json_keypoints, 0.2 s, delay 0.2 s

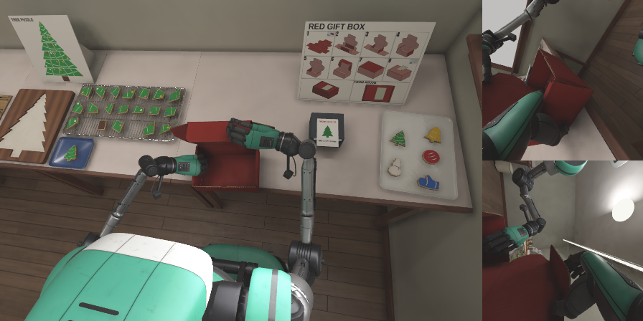R 538 -64 1034, 63 68 -38, -46 71 53, 57, tips 14 10 124, 22 82 125, 4 81 125, -13 82 122, -27 84 109. L 473 116 822, 44 -3 -90, 2 100 -2, 3, tips 14 -40 123, 20 -58 124, 3 -58 125, -13 -57 121, -27 -58 109. Base. Camera 149 -210 1764, 36 16 -92, 13 -98 -12
{"right": {"points": [462.6, -146.5, 1079.4, 555.4, -91.8, 1014.0, 520.1, -37.2, 1054.7], "thumb": [13.9, 9.9, 124.0], "index": [21.8, 82.0, 125.1], "middle": [3.8, 81.3, 125.3], "ring": [-12.9, 81.8, 121.5], "little": [-27.4, 84.3, 109.2]}, "left": {"points": [420.5, 119.7, 929.5, 473.5, 127.9, 821.5, 472.9, 104.4, 822.0], "thumb": [14.3, -39.6, 122.7], "index": [20.3, -58.5, 124.4], "middle": [3.4, -57.5, 124.9], "ring": [-12.8, -56.9, 121.0], "little": [-27.3, -58.1, 109.2]}, "base": [0.0, 0.0, 0.000]}

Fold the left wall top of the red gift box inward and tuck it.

{"right": {"points": [488.1, -157.4, 1091.6, 560.5, -91.7, 1012.5, 532.4, -43.3, 1062.8], "thumb": [16.2, 10.3, 124.7], "index": [21.8, 80.6, 125.2], "middle": [3.9, 81.7, 125.1], "ring": [-12.9, 81.6, 121.5], "little": [-27.5, 84.3, 109.2]}, "left": {"points": [420.1, 122.1, 919.4, 472.7, 126.9, 811.2, 472.0, 106.9, 811.8], "thumb": [19.1, -65.2, 110.8], "index": [20.1, -47.0, 120.1], "middle": [4.1, -50.7, 122.0], "ring": [-12.5, -54.6, 120.1], "little": [-27.1, -58.5, 109.1]}}
